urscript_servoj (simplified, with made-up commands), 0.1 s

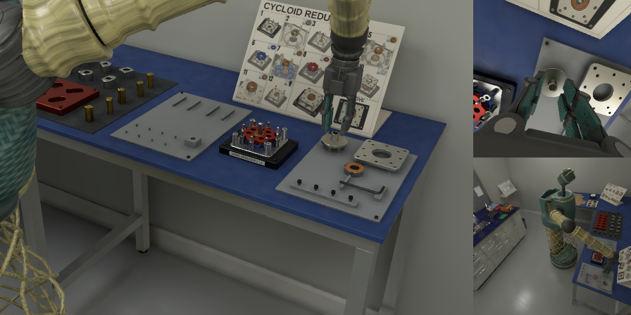R joints 121 35 27 89 -56 -52 11, 822 -352 70, 0 0 -100, 29 -96 0, 34. Torso joints 705. Base. Camera -329 -1062 722, 64 58 -50, 69 -72 5
servoj([2.1095, 0.6049, 0.4753, 1.5458, -0.9820, -0.9040, 0.1873])
rq_move(177)
set_torso([0.705])
set_base([0.000, 0.000, 0.0000])

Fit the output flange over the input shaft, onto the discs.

servoj([2.1070, 0.6036, 0.4726, 1.5483, -0.9846, -0.8975, 0.1905])
rq_move(178)
